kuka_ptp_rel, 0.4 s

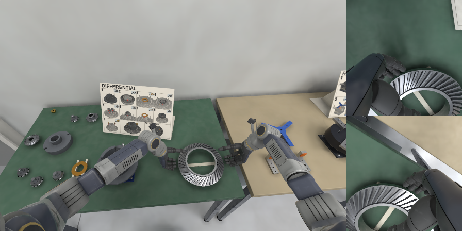R joints 46 44 -65 50 64 -77 84, 519 -230 76, -1 87 -49, 0 -49 -87, 83, tips 15 -2 125, 21 96 126, 4 96 125, -12 97 122, -28 97 106. L joints 30 35 -77 70 50 -63 138, 490 -1 78, 21 -84 -50, 13 -48 87, 83, tips 15 2 125, 21 -96 126, 4 -96 125, -12 -97 122, -28 -97 106. Torso joints 789. Base. Camera 113 3 799, 67 4 -74, 5 -100 0

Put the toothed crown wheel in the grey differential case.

R: PTP_REL {A1 -2.98, A2 -1.87, A3 -0.35, A4 -1.72, A5 -0.51, A6 3.47, A7 1.05}
R: GRIP(83.2)
L: PTP_REL {A1 -7.02, A2 0.58, A3 1.54, A4 -6.45, A5 0.91, A6 4.55, A7 0.86}
L: GRIP(83.3)
